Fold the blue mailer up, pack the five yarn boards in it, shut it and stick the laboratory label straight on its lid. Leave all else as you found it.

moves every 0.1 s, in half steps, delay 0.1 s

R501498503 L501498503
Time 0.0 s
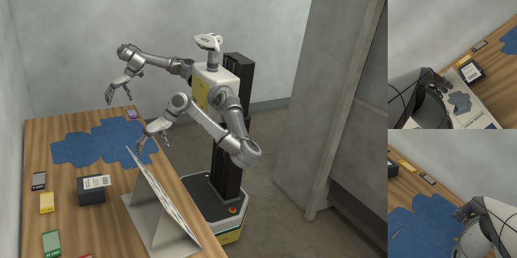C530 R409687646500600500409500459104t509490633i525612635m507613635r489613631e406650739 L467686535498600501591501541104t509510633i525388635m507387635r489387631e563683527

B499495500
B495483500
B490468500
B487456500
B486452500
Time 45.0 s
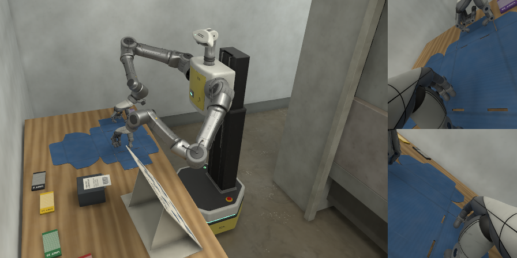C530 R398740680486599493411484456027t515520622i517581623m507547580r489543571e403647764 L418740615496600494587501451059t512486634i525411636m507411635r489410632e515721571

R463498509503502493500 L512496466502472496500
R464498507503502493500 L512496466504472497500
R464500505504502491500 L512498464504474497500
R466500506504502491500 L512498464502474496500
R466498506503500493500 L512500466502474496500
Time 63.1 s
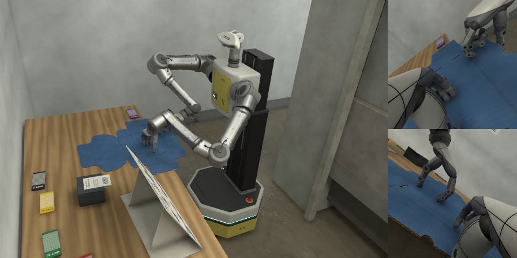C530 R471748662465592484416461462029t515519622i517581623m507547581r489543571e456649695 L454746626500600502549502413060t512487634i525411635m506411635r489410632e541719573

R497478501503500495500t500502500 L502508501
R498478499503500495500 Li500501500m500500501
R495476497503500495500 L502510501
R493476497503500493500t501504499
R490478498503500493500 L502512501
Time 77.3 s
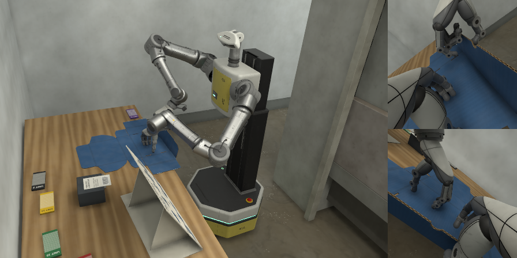C530 R462737659490599496411489457028t515520622i517581623m507547580r489543571e449629718 L453746626500600502549502413060t512488634i525410635m506411635r489410632e541719573

Lt500500501m500500501
Li500502501
hold
Li500502500
Li500502500
hold
R500496500 Li500502500
R499478502499500497500 L504518500t500499500
R497456505 Lm501500500
R493438510503498495500
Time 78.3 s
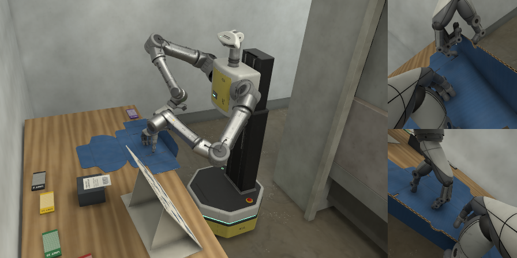C530 R462735659491600496410490457028t515520622i517581623m507547581r489543571e449628719 L453745626500600502549502413060t512487634i525411636m506411635r489410632e541718573

R490432513503498493500 Lt500499499
R482438516503496495500
R477454520502494496500 Li500503500
R469466529502494496500e502474567 Lt500499500
R459470536502492496500 Lm500499501
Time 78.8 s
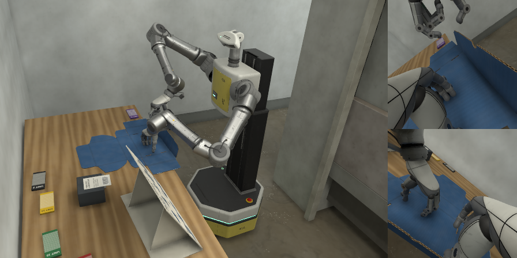C530 R459720663495600497411494454028t515520622i517581623m507547581r489543571e451616734 L453746626499600503549503413060t512488633i525411635m507411635r489410632e541719573

R448470544502492496500 Lt500498501
R440470549501492498500
R435474554501492498500
R434478555501492498500e505500593
R432480556502492496500
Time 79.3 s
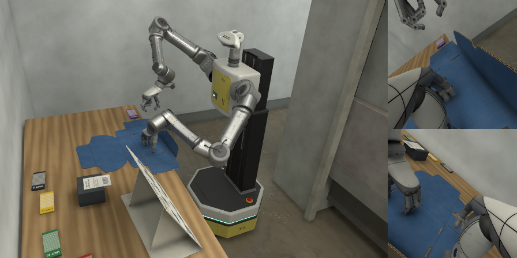C530 R445713674497600498415497447028t515520622i517581623m507547581r489543571e451612757 L453746626499600502549502413060t512488634i525411636m507412635r489410632e541719573

R431480558502492496500 Li500503499
R434484557501492498500
R436486556501492498500
R440490553503488499500 Lt500498501i500498501
R441492550502484501500e510522560 Lt500497501i500497501
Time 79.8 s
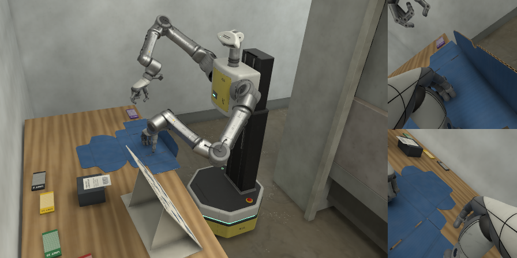C530 R428708689500600499419499441028t515520622i517581623m507547581r489543571e454615780 L453746626499600502549502413058t512488634i525414635m507412635r489410632e541719573

R444492549500484500500e510526555
R446492550500484500500e510532555 Li500498500
R445494552500484500500e507540556 Lt500498500i500498500
R448496551499484502500e505542551 Lm500498500
R462498539499488502500e504532535 Lt500498499i500498500
